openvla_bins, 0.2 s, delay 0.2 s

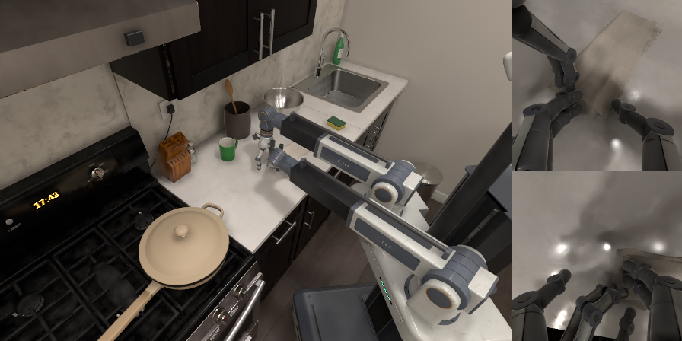R 47 -36 1370, -2 86 51, 64 -38 67, 73, tips 0 -46 146, 12 44 147, -12 44 147. L 119 -23 1367, 12 11 99, 97 18 -14, 39, tips 0 29 145, 12 -27 147, -12 -27 147. Camera 952, 2 -72 -69

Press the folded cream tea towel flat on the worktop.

126 127 129 128 128 128 147 128 128 128 128 128 128 128 128 128 128 128 128 128 128 128 80 128 128 128 128 128 128 128 128 128
